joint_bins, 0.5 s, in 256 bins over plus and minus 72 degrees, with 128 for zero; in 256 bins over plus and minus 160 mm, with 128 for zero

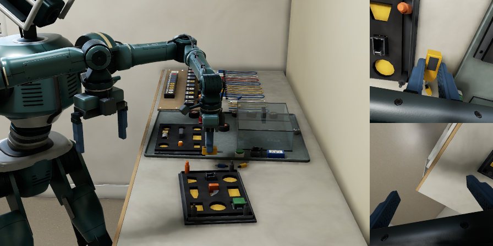R joints 110 22 -92 87 -71 97 -114, 465 -64 269, 0 0 -100, 0 100 0, 110. L joints 90 83 -99 113 87 -82 77, 375 398 81, 0 0 -100, -73 69 0, 21. Torso joints 358. Base. Camera 1443 -708 772, -68 63 -37, 68 73 0

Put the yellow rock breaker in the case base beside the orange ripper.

128 128 128 128 128 128 128 255 129 105 126 123 130 129 72 0 127 128 128 128
